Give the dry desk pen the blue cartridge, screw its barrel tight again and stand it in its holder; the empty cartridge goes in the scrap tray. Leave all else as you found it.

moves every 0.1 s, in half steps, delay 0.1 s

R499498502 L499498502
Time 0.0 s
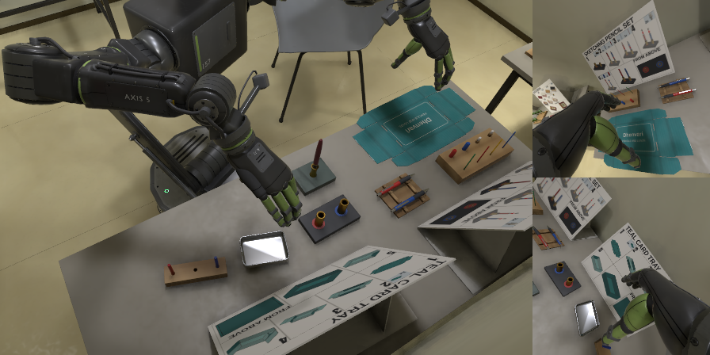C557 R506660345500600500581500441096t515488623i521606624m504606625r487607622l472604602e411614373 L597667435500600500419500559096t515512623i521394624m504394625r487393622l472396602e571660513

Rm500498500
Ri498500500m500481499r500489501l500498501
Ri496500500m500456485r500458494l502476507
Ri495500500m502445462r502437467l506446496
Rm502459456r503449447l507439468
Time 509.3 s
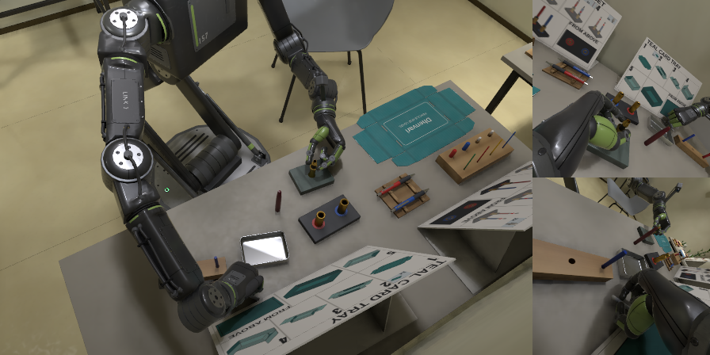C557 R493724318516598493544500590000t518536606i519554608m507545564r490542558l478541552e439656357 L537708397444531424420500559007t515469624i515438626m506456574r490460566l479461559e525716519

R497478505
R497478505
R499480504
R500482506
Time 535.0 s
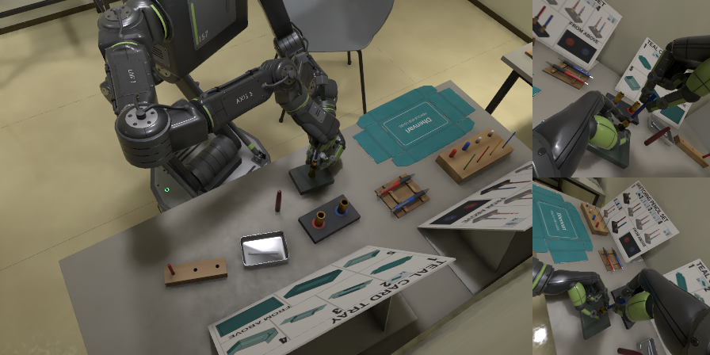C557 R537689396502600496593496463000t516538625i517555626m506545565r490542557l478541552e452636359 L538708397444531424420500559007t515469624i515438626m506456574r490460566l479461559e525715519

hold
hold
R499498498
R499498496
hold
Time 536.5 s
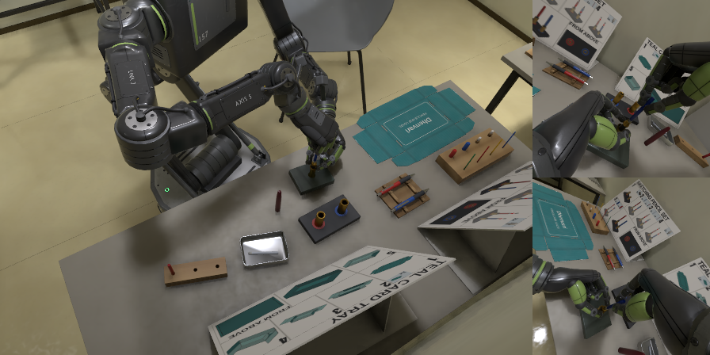C557 R537691396502600496593497463000t516538625i517555626m506545565r490542557l478541552e452637359 L538708397444531424420500559007t515469624i515438626m506456574r490460566l479461559e525715519

R498504501
R498504501
R499504502
R499498502
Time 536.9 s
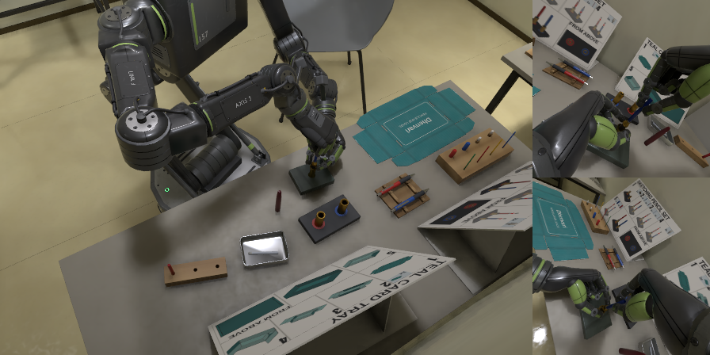C557 R537692396503600496593496463000t516538625i517555626m506545565r490542557l478541552e452638359 L537708397444531424420500559007t515469624i515438626m506456574r490460566l479461559e525715519

hold
hold
hold
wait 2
Lt500496500i501505500
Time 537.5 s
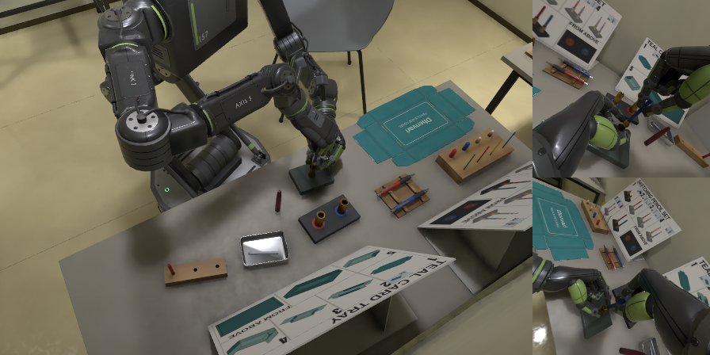C557 R537692396502600496593496463000t516538625i517555626m506545565r490542557l478541552e452638359 L538708397444531424420500559007t515469624i515438626m506456574r490460566l479461559e525715519

hold
Lt500496500i501506500
Lt500496500i500506500
Lt500499500i500503499
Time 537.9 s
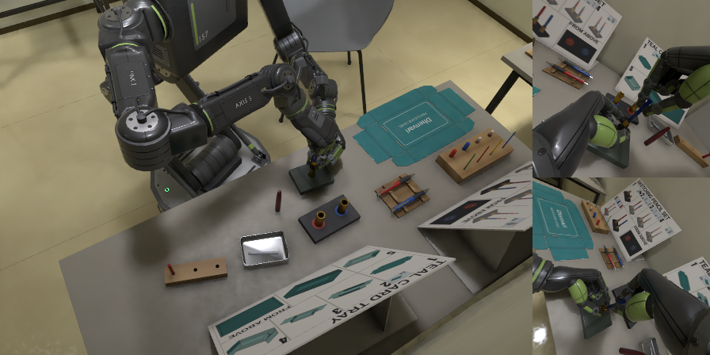C557 R537692396502600496593496463000t516538625i517555626m506545565r490542557l478541552e452638359 L538708397444531424420500559001t515466624i516442626m506456574r490460566l479461559e525715519

Lt501494498i501507497m500500498r500500499l500500499
Lt501489496i502511495m500500497r500500497l500500497
Lt501487495i502512495m500500497
Lt501487496i502513496m500500497r500500497l501500497
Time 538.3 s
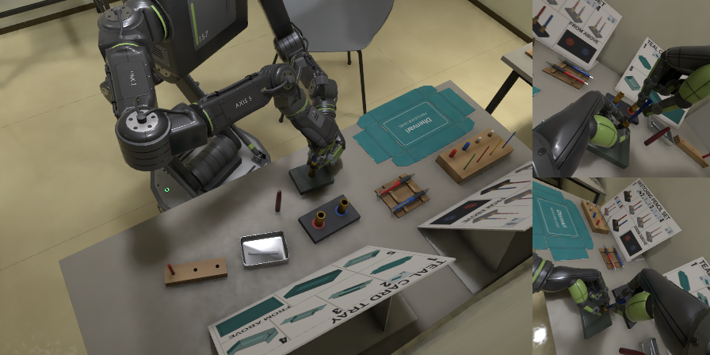C557 R537692396502600496593496463000t516538625i517555626m506545565r490542557l478541552e452638359 L538708397444531424420500559000t515465624i516444625m506456572r490460564l479461558e525715519

Lm500500497r500500497l501499498
Lm500500497l501499498
Li502513495m500500497r500500497l500500498
hold
Lm500500497r500499497l500500498
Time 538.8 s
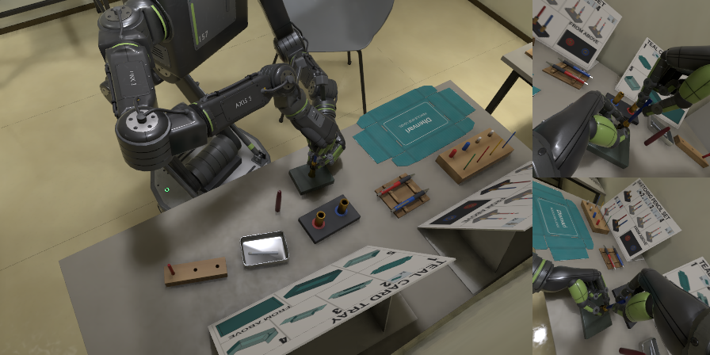C557 R537692396502600496593496463000t516538625i517555626m506545565r490542557l478541552e452638359 L538708397444531424420500559000t515464624i516444626m506456568r491460560l479460554e525715519

hold
Lm500500497l500499498
Lm500500497r499499499
hold
R499496502 L499496502
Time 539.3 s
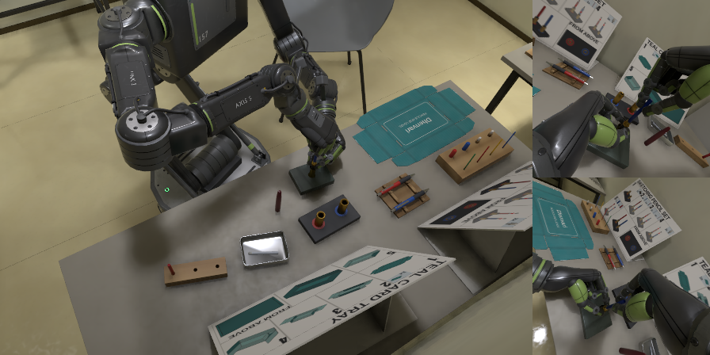C557 R537692396502600496593496463000t516538625i517555626m506545565r490542557l478541552e452638359 L538708397444531424420500559000t515464624i516444626m506456564r490459557l479460552e525715519

R497496505 L499494502m500499499r500499499l500499499
L499494502
R499500504 L499494502
hold
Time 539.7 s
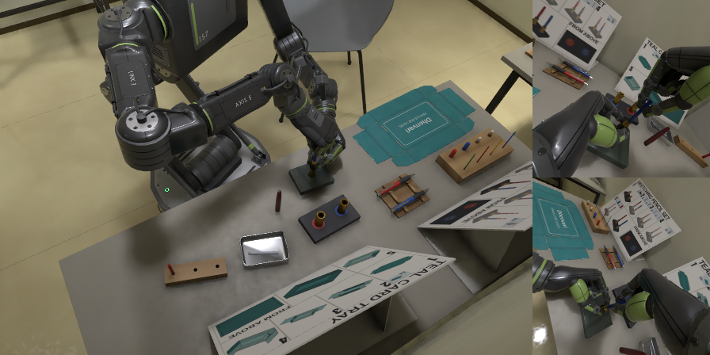C557 R536692396502600496593496463000t516538625i517555626m506545565r490542557l478541552e452637359 L537708397444531424420500559000t514464624i516444626m506455562r490458556l478459551e525715519

R499502502
R499504502
R499504502
R499504502
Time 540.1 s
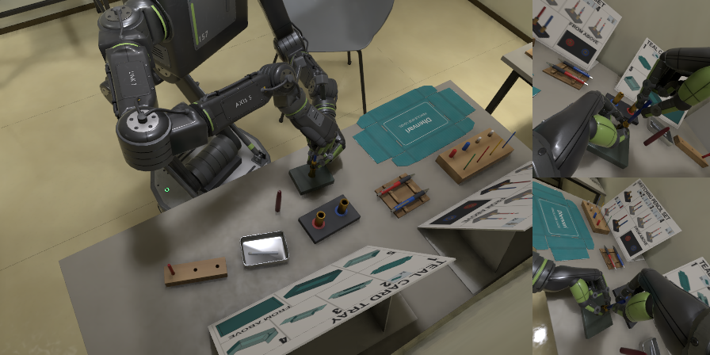C557 R536692396502600496593496463000t516538625i517555626m506545565r490542557l478541552e452638359 L537708397444531424420500559000t514464624i516444626m506455562r490458556l478458551e525715519

hold
hold
hold
Rt502514495i501488496
Rt503516494i502486495m500500499l500501499
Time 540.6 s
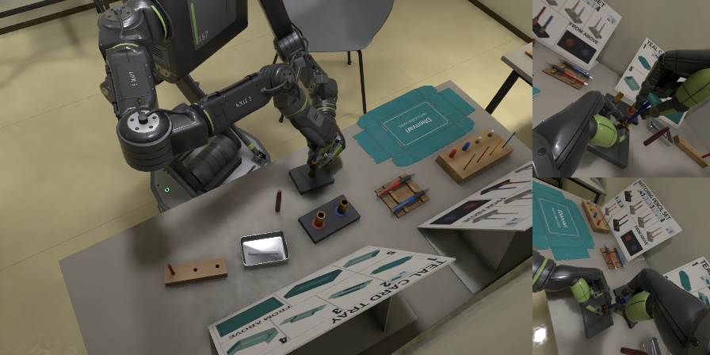C557 R536693396502600496593496463000t516538625i517555626m506545565r490542557l478541552e452638359 L537708397444531424420500559000t514464624i516444626m506455562r490458556l478458551e525715519

R501500502r499501499
R501502502m500500498 Lt503488496r500499500
Ri501484494
R498504501
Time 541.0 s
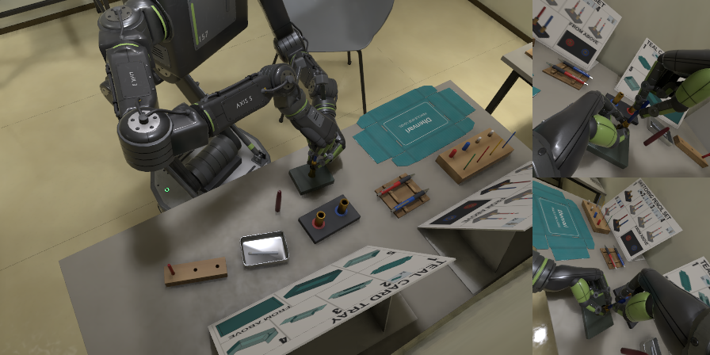C557 R537693396502600496593496463000t517540624i518555627m506545564r490543556l478542551e452638359 L538708397444531424420500559000t514464624i516444626m506455562r490458556l478458551e525715519

hold
R498506501
R498508501
hold
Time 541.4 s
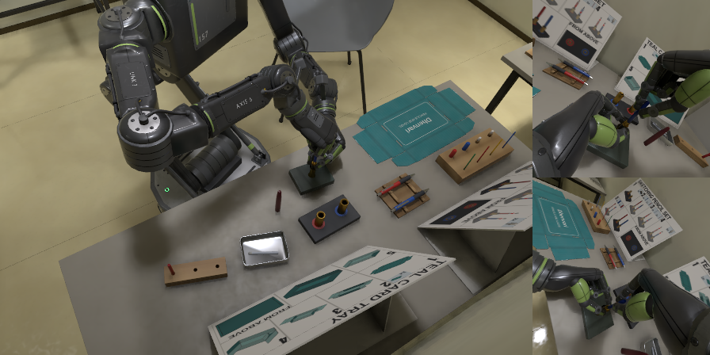C557 R537693396503600496593496464000t516539624i516555626m506545563r490543556l478542551e452639359 L537708397444532424420500559000t514464624i516444626m506455562r490457556l478458551e525715519

R499506502
R497506503
R496508501
hold
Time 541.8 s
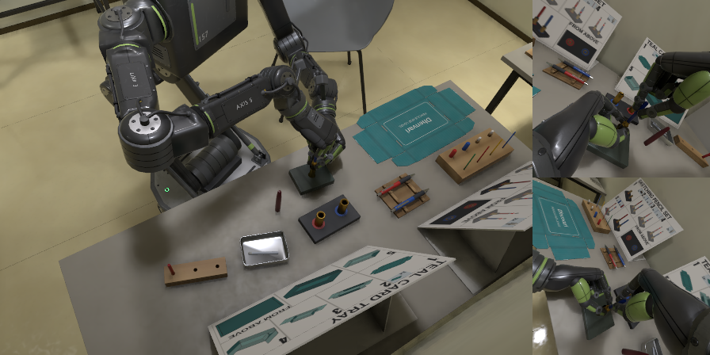C557 R537694397503600496593496463000t516539624i516555626m506545563r490543556l478542551e452639359 L537708397444532424420500559000t514464624i516444626m506455562r490457556l478458551e525715519

Lt504488496
Rt501515495r500500499
hold
hold
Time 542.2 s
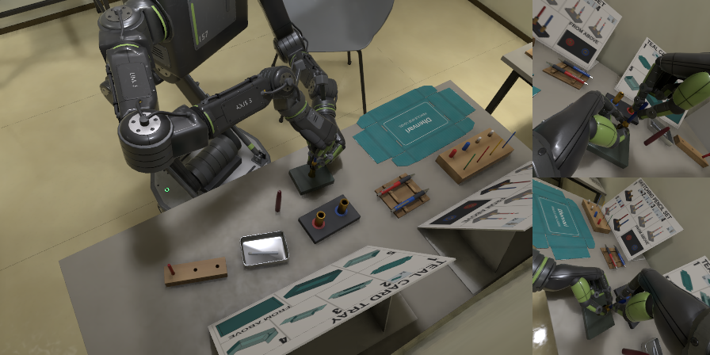C557 R537694396503600496593496464000t516539625i516555626m506545563r490543556l478542551e452639359 L537708397444532424420500559000t514464624i516443626m506455562r490457556l478458551e525715519

Rt502518493i503481493 L501494502t504485495i503516493
Rt502519492 Li503517493
R498504501 Lt504484494
R498506501i504480492 L500494500
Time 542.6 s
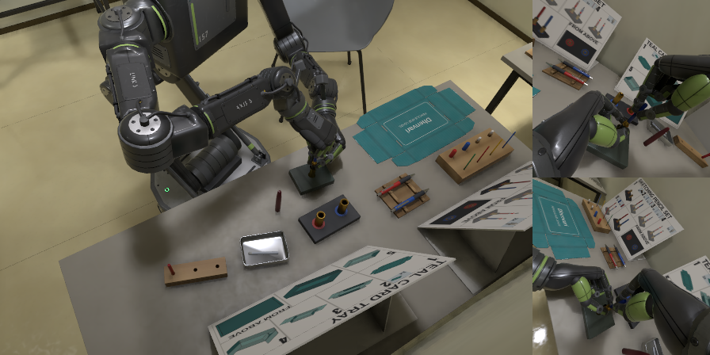C557 R537695396503600496593496463000t516540624i516555627m506545563r490543556l478542551e452639359 L538708397444531424420500559000t515464624i516444625m506455562r490457556l478458551e525715519

R498508501
L501492502
R500502500t501511496i503486494
R501502502t501506498i502491497
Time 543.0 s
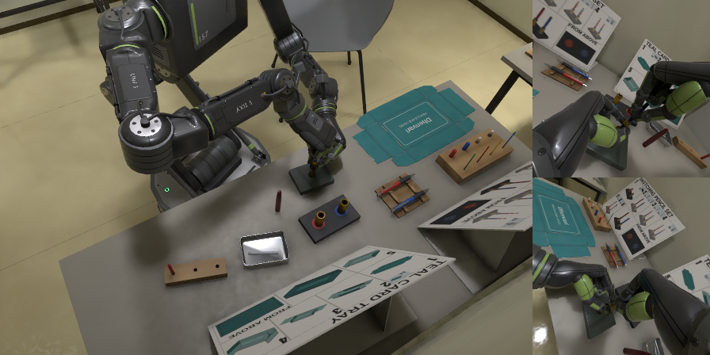C557 R536696396502600497593496463000t515543623i517550625m506545563r490543556l478542551e452640359 L538707396444531424420500559000t516464624i516444625m506455562r490457556l478458551e525715518

R499502502t500505499i500493498
Rt500507498i498492497
R496500501t500509497i500490496
Rt501508497i501492497
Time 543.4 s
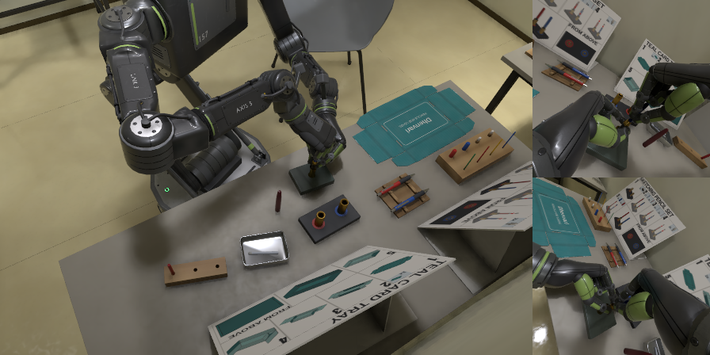C557 R536697396502600496593496463000t515542624i517550625m506545563r490543556l478542551e452640359 L538707396444531424420500559000t517464624i516444625m506455562r490457556l478458551e525715518

Rt501507497i501493497
Rt501507498i501494498 Lt501485494
Rt501505499i500498499m500499503r500499502l501499502
R501496502t501506499m500499505r500499504l501498503 Lt501486495i503515494
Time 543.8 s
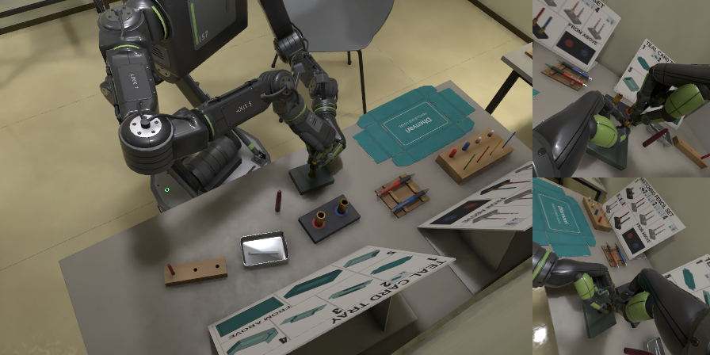C557 R536697396502600496593496463000t514540624i517548625m506545563r490543556l478542551e452640359 L538707396444531424420500560000t516464624i516444625m506455562r490457556l478458551e525715518

R499490504t501505499i499500500m500499506r500498505l501498504 Lt500487496i502514495
R499484504t501504499i500501500m500500506r500499505l500499504 Lt500488497
R500482506t501503500i500501501m500500505r500499505l500499504 Lt500489496i502513495
R500480506t501506499i501497499 Lt500489496
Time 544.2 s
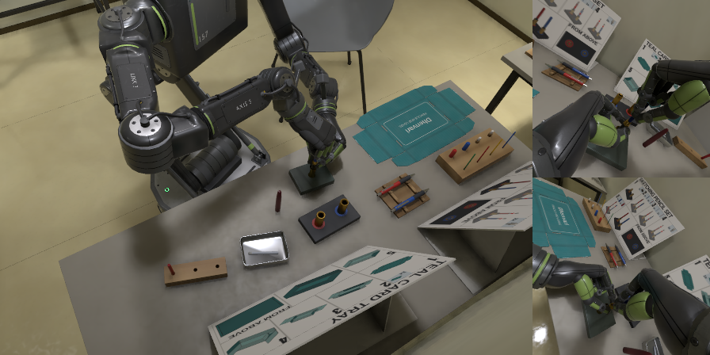C557 R536695397502600496593496463000t514541625i517550625m506544570r490541562l479540556e452640359 L538707396444531424420500559000t516464624i516444626m506455562r490457556l478458551e525715518

R499476504t501510497i501493497r500500501 Li502512495
R501470504t502513495i502488495m500500497r500500497l501501498 Lt501489497
R501464504t501508497i501492497 Li502511496
R501460504t501506498i501494498m500500497
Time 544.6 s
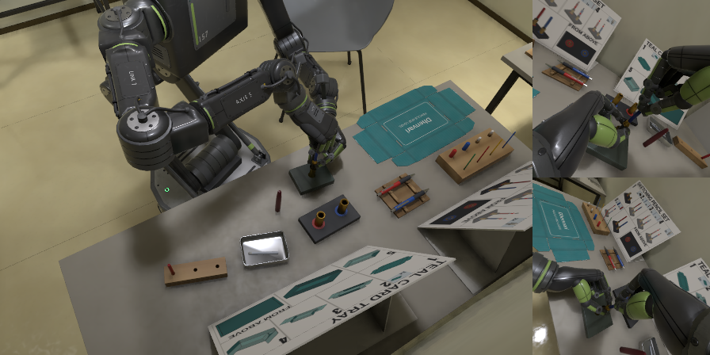C557 R536690397502600496593496463000t514543624i517551625m506544570r490540562l479540557e452637359 L538707397444531424420500559000t515465624i516444625m506455562r490457556l478458551e525715518

R501464504t502507498i501493498m500500497r500501497l500500498e501476504
R501474502t501508497i501491497m500500497l500500498
R501486502t502509497i502489496m500500497r500501497l500500498
Ri502490496m500501498r500501498l500501498
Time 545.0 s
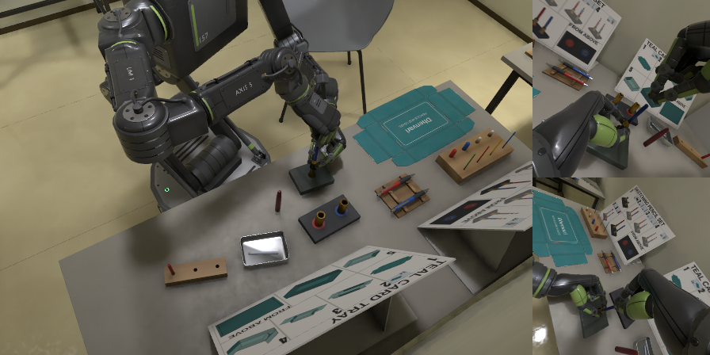C557 R537683398502600496593496463000t514543624i517551626m506544566r490541559l479540554e452633360 L538707397444531424420500559000t515465624i516444625m506455562r490457556l478458551e525716518

Rt502511497i502489496m500501498r500501498
Rt502512496i501488495m500501498r500501498l500501498
Rr500501498 Lt501489496
Rt502510496i501490496r500501499
Rt503511496i502489496
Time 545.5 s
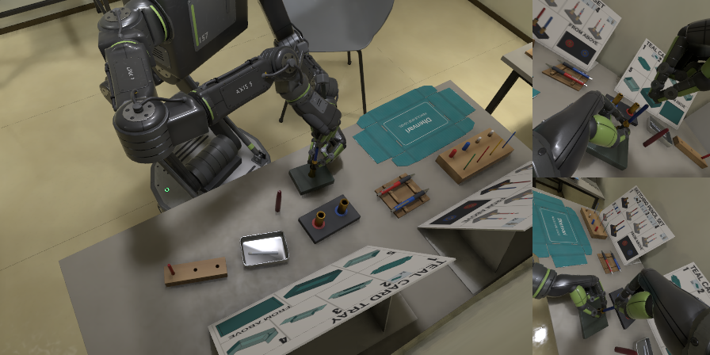C557 R537683398502600496593496463000t513543624i517551625m506545563r490542557l478541552e452633360 L538707397444531424420500559000t515465624i516444625m506455562r490457556l478458551e525716518

Ri502488496
R493498498t502503498i501496498m500499502r500499501l500500501
R490496492t502484502i499515502m500499505r500500503l501499503 L499500502
R486496485t502474501i498529501m500497508r500498509l501498507
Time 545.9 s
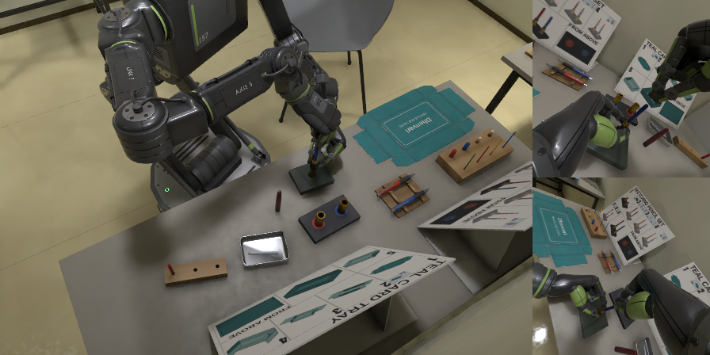C557 R536683397502600496593496463000t513542624i517550625m506545564r490543557l478541551e452633360 L538707397444531424420500559000t515465624i516444625m506455562r490457556l478458551e525716518

R482496478t501470500i498532501m500499508r500498508l500499504 L496502501
R473498470t500478499i499525498m500500506 L498502501
R468502465499500498500t500488499i500512498m500500502l500500502 L499502502
R460508461m500501501r500500501l500500502
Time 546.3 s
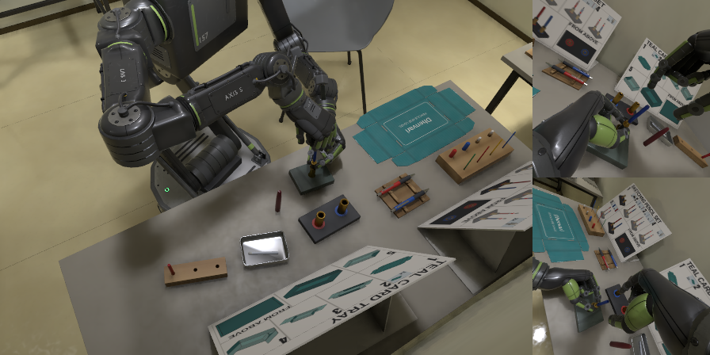C557 R532683392502600496593496463034t515513625i515581627m506543573r490540565l478540557e445634358 L537708397444531424420500559000t515465624i516444625m506455562r490457556l478458551e525716518

R455512456 L501500502
R457516456501500498500l500500501e431510492 L501500502
R459518455
R462518460
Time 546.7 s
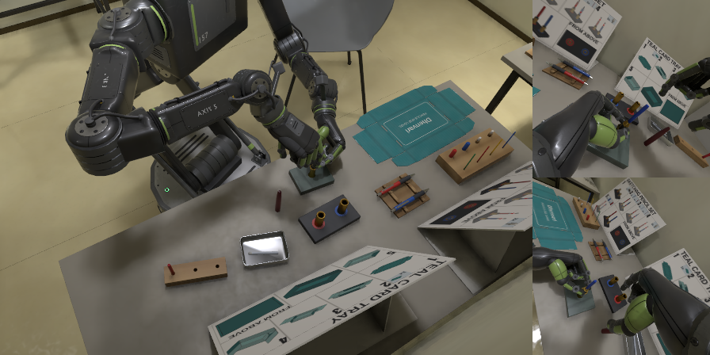C557 R523686382504600497593495463041t515508625i515586625m506544574r490540566l478540559e431637355 L537708397444531424420500560000t515464624i516444625m506455562r490457556l478458551e525715519

R466518468499500498500
R472514474
R478510479
R484508486
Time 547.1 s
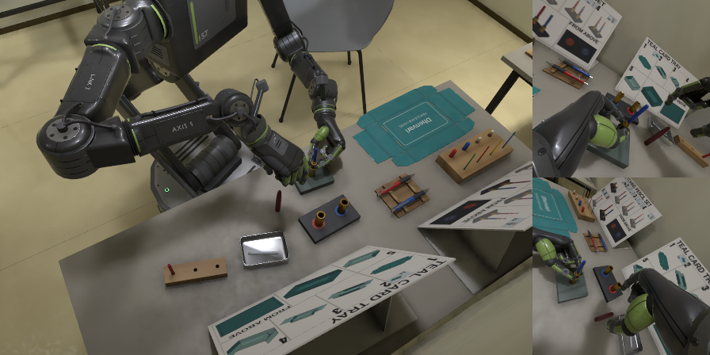C557 R516690374506600497593494463041t515508625i515586625m506544574r490540566l478540559e420639356 L537708397444531424420500560000t515464624i516444625m506455562r490457556l478458551e525714519

R489506491
hold
R498498501
hold
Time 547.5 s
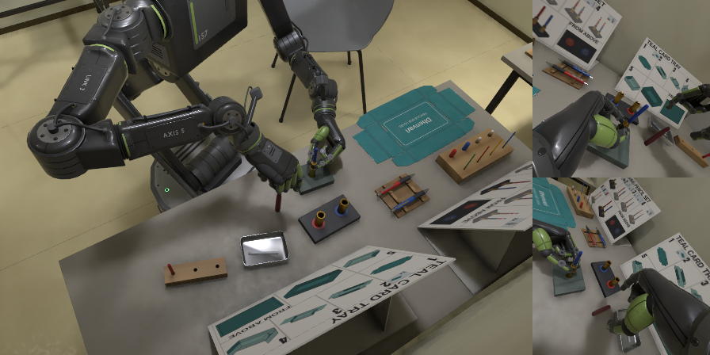C557 R513692372505600497593494463041t515508625i515586625m506544574r490540566l478540559e416640356 L538708397444531424420500559000t515464624i516444625m506455562r490457556l478458551e525714519

hold
hold
Rt500499500i500502500m500500503
Rt500493501i503508501m499502518
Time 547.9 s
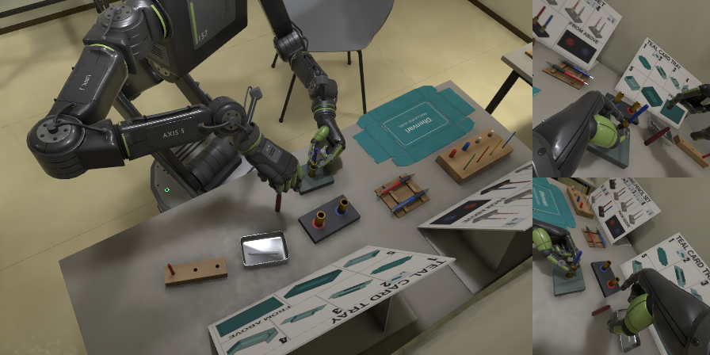C557 R513692372505600497593494463041t515508625i515586625m506544574r490540566l478540559e416640356 L538708397444531424420500559000t515464624i516444625m506455562r490457556l478458551e525714519

Rt500486500i505514500m498517538
Rt500483499i506513500m499550546
Rt500487498i506512498m501555532
Rm502542512
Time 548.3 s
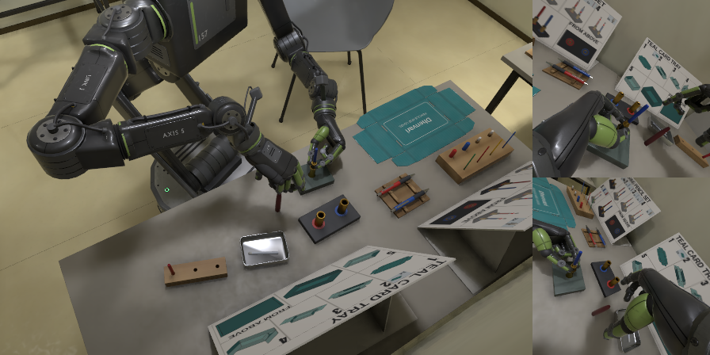C557 R513692372505600497593494463080t515492624i521601626m504574622r490540566l478540559e416640356 L538708397444531424420500559000t515464624i516444625m506455562r490457556l478458551e525714519

Rm501521500
hold
hold
R501502502t500515501i500489501m500489500e500512500 Lt501494498i501506498e501516498
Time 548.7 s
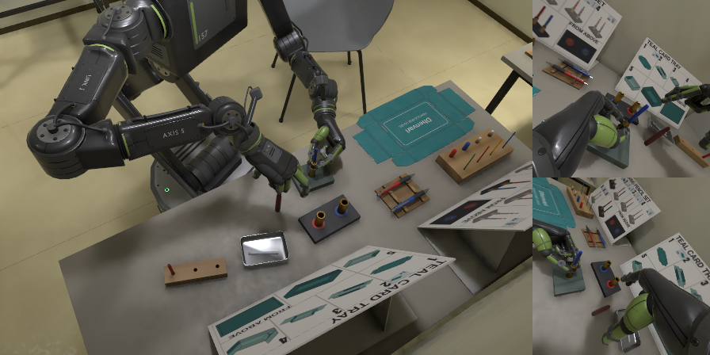C557 R513692372505600497593494463096t515488623i524606624m506606625r490540566l478540559e416640356 L538708397444531424420500559000t515464624i516444625m506455562r490457556l478458551e525714519

R501508502t500516501i500488501 Lt500499500i500501500
R501512502t500514500i500487500m500488500 Lt500502500i500498500
R501512502t500511500i500489500m500488500 Lt500504500i500496500
R499518504t500514500i500488500m500488500
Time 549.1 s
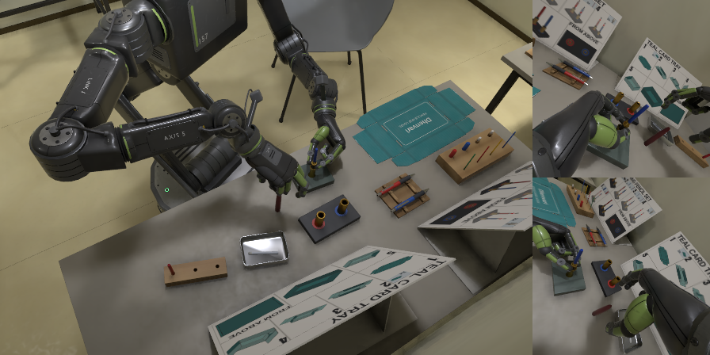C557 R514694371505600497593494463073t515504624i524591625m506593625r490540566l478540559e416642356 L538708397444531424420500559003t515466624i516442626m506455562r490457556l478458551e525716519

R499520504t500515500i500488500m500488500
R499522504t500512500i500488500m500488500 Lt500499500i499498500m500501503r500501502l500501501
R499522504t500509500i500488500m500488500 Lt500499500i499498500m500500504r500503504l500501503
R501524504t500499500i500499500m500499500 Lm500501504r500502506l501502506
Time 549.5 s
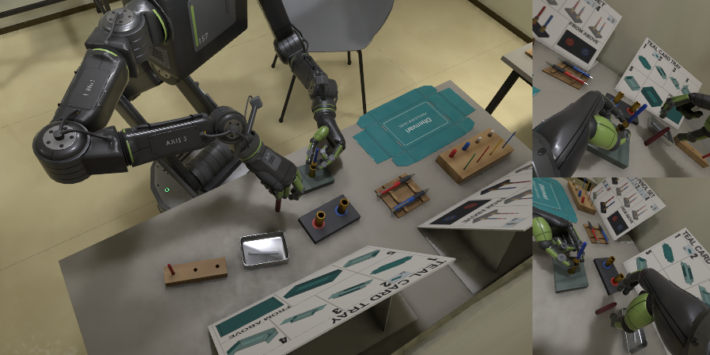C557 R513699372505600497593494463041t515520624i524576625m506577625r490540566l478540559e416644356 L538708397444531424420500559006t515468624i516439626m506455564r490458557l478459551e525716519

R501524502t500505499i500497499m500498499r500500499l501500499 Lt500501500m500501507r500500504l500500504
R501520502t500499500i500499500m500499500r499500500l500499500 Lm500500505r500500503l500500502
R501518502t500504499i500495499m500495499r500500499 Lm500499504r500500502l500500502
R501518504t500507499i500495500m500494499r500500497l500500498 Lm500500502
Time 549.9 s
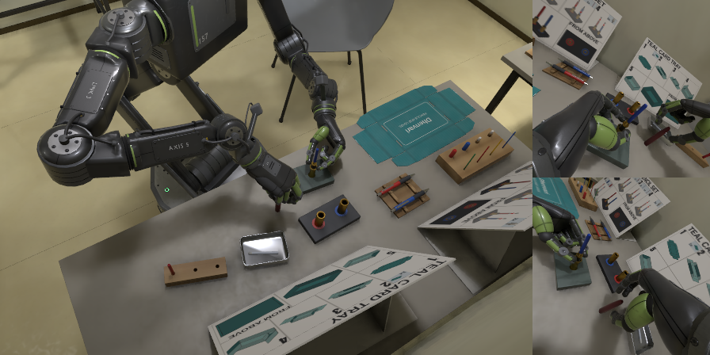C557 R514704372505600497593494463034t515523624i524572625m506573625r490540566l479539559e417646356 L538708397444531424420500559007t515469624i516438626m506456571r490459563l478460556e525716519

R501516504t500499500i500501500m501500500r500500501l500500501 Lm500500502r500500502
R499512502t500502500i500499500m500499500r500500501l501500500 Lr500500502l500500502
R498510501t500496501i500501500m500502501r500500502l500500502 Lm500500502
Rt500503500i500498500m500498500r500500499l501500500 Ll500501502
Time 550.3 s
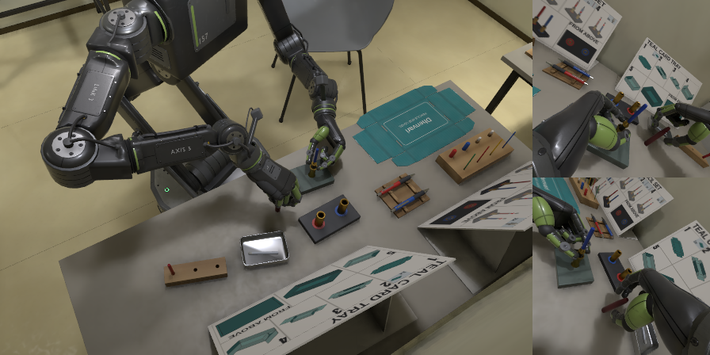C557 R514708372505600497593494463030t515525624i524570625m506571625r490540566l479539559e417648356 L538708397444531424420500559007t515469624i516438626m507456573r490459565l478460558e525716519

R499500502t500507499i500496500m500497500r500500497l500501498
Rt501510498i499495500m500495499l501500497
Rt500497500i500501500m500500501r500500501l500500501
Rt500495501i500501500
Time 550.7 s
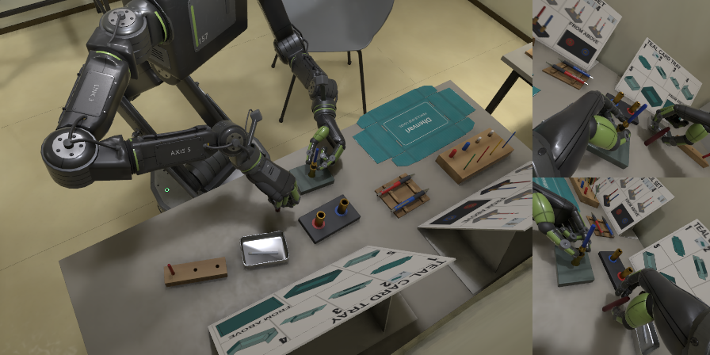C557 R514709372505600497593494463019t516532623i523566625m506567624r490540563l479539557e417648356 L538708397444531424420500559007t515469624i515438626m507456574r490459565l478461560e525716519

R501498504t500499501i500499500m500499500l500500502
R502498506t500497501i500501501m500499500r500500501
Rt500503500i500499500m500497499
Rt500499500m500499500
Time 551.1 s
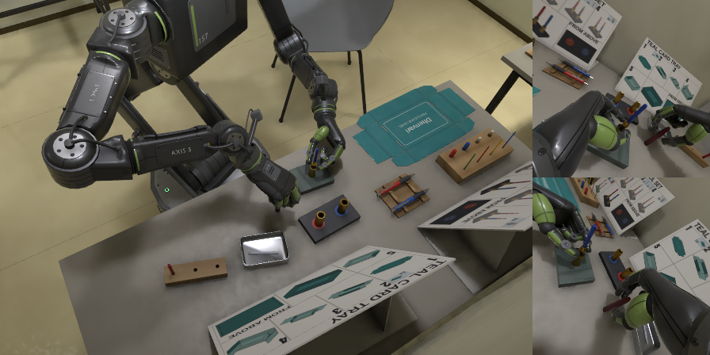C557 R514709372505600497593494463025t515527624i523567626m506567625r490540566l479539559e417648356 L538708397444531424420500559007t515469624i515438626m507456574r490459565l478461560e525716519

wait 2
Rt500504500i500496500m500495500
Rt500504500
Ri500496500m500495500
Rt500503500i500496500m500495500
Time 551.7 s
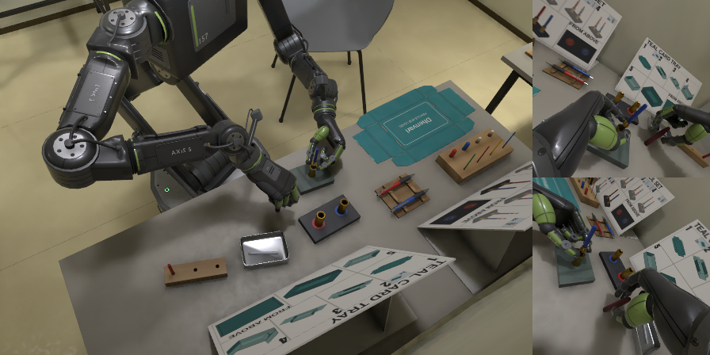C557 R514709372505600497593494463016t515531624i523563625m506562625r490540566l479539559e418648356 L538708397444531424420500559007t515469624i515438626m507456574r490459565l478461560e525716519

Rt499503500i500496500m500495500
Ri500496500m500495500
Rt500503500i500496500m500495500
Rt500499500i500496500m500499500
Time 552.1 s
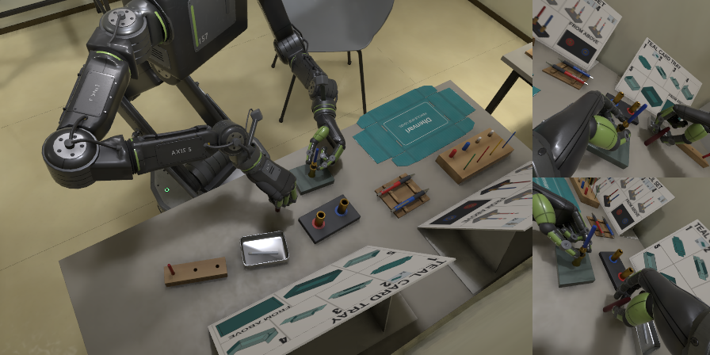C557 R514709372505600497593494463009t515533624i523558625m506557626r490540566l479539559e418648356 L538708397444531424420500559007t515469624i515438626m507456574r490459565l478461560e525716519

Ri500496500m500501499
Ri500495500
Ri500495500
Rt500504499i500499499m500498499
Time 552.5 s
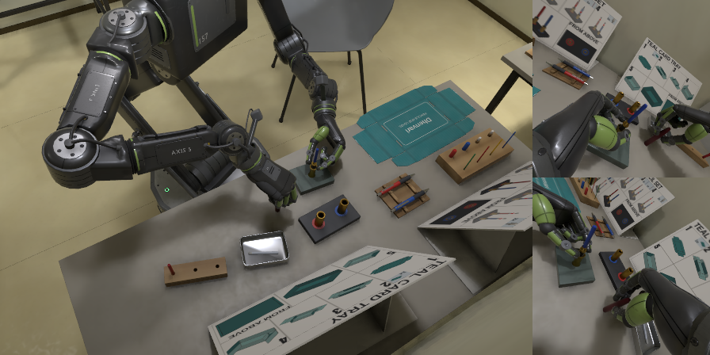C557 R514709372505600497593494463009t515532624i524554626m506557625r490540566l479539559e418648356 L538708397444531424420500559007t515469624i515438626m507456574r490459565l478461560e525716519

Rt501509498i499499498m500496499r500501498l500500498
Rt501507499i499501499m500497500r500500497
Ri500499500l501500497
Ri500497499m500496498r500500497
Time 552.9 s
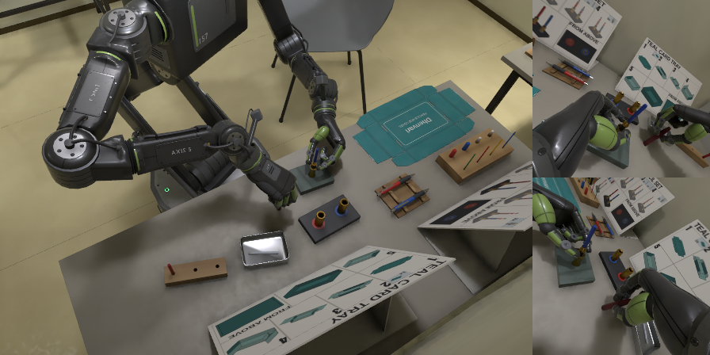C557 R514709372505600497593494463006t515534624i523554625m506557625r490540564l479539558e418648356 L538708397444531424420500559007t515469624i515438626m507456574r490459565l478461560e525716519

Rt500506498i499496498r500500497l501501498
Rm500495498r500500497l500500498
Rt500508497i499497499m499495498r500500497l500500498
Rt500508498l500500498
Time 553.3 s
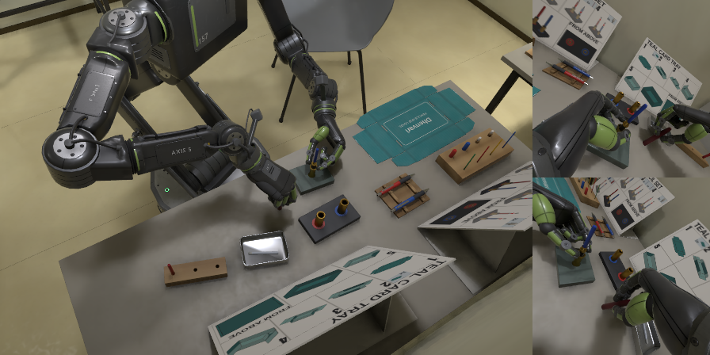C557 R514709372505600497593494463006t515534624i523553624m507556625r490540561l479540555e418648356 L538708397444531424420500559007t515469624i515438626m507456574r490459565l478461560e525716519

Rr500501497l500501498
Rt500508498m500495498l500501498
hold
Rr499501499l500501499
hold
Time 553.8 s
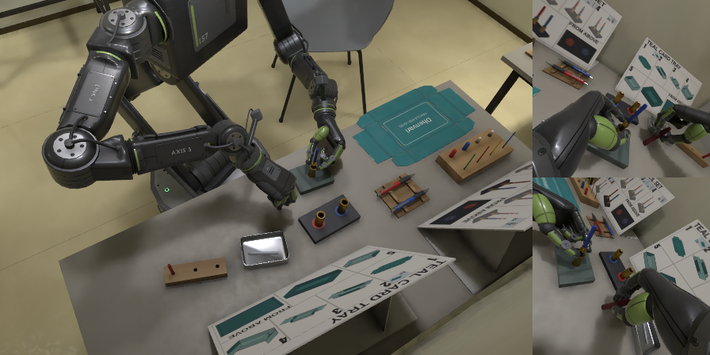C557 R514709372505600497593494463005t515534624i523553625m506556625r490541557l478541552e418648356 L538708397444531424420500559007t515469624i515438626m507456574r490459565l478461560e525716519

hold
R499490502m500494498r500501499l500501499
R499482502
R501476502
R501472504
